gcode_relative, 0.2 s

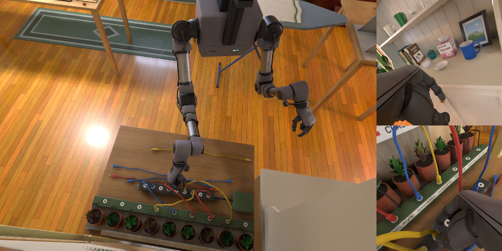R 709 -266 82, 48 46 -75, 26 -89 -38, 0, tips 6 40 123, 21 54 125, 5 45 63, -12 43 56, -28 40 50. L 500 335 180, 24 -5 -97, -87 -46 -19, 11, tips 15 -28 124, 22 -64 126, 5 -44 74, -11 -40 66, -27 -37 59. Base. Camera 954 -302 1158, -48 8 -87, 10 99 3

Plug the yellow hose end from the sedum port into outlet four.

T1 G91 G1 X4.6 Y1.2 Z-2.8 A2.0 B2.2 C0.8 S0.4
T1 M100 (thumb) 1.3 -0.2 -0.6
T2 G91 G1 X0.0 Y0.0 Z0.0 A0.0 B0.0 C0.0 S10.4
